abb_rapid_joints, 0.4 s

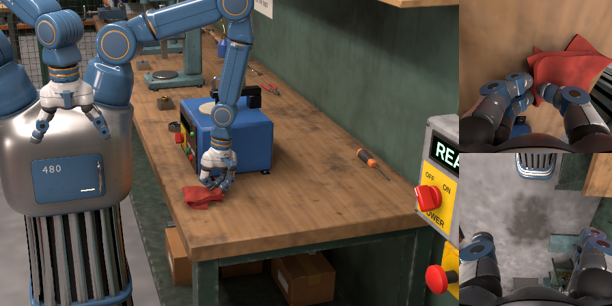R joints -25 37 4 97 -24 58 -46, 447 16 1208, 0 0 -100, 0 100 0, 115, tips 0 -72 116, 15 70 117, -15 70 117. L joints 68 45 -4 128 -7 -5 41, 143 411 886, 4 -14 -99, 26 -96 14, 4, tips 0 13 112, 15 -13 114, -16 -13 115. Torso joints 362. Camera 1710 8 1682, -88 25 -40, 27 96 0
T_ROB_R: MoveAbsJ [-25.3,36.8,4.1,97.4,-23.6,58.2,-46.4], vmax, fine, tool0;
T_ROB_R: g_MoveTo 114.6;
T_ROB_R: Set_thumb [0.0,-71.6,115.8];
T_ROB_R: Set_index [15.3,70.4,117.4];
T_ROB_R: Set_middle [-15.3,70.4,117.4];
T_ROB_L: MoveAbsJ [68.0,45.0,-3.9,128.2,-7.4,-5.4,41.5], vmax, fine, tool0;
T_ROB_L: g_MoveTo 3.7;
T_ROB_L: Set_thumb [0.0,13.2,111.9];
T_ROB_L: Set_index [15.2,-12.6,114.3];
T_ROB_L: Set_middle [-15.5,-13.5,114.6];
Set_torso [361.9];

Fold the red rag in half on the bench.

T_ROB_L: MoveAbsJ [67.8,44.8,-3.8,127.1,-7.2,-4.0,41.6], vmax, fine, tool0;
T_ROB_L: g_MoveTo 0.0;
T_ROB_L: Set_thumb [0.0,10.6,111.2];
T_ROB_L: Set_index [15.2,-10.2,113.4];
T_ROB_L: Set_middle [-15.6,-9.9,113.8];
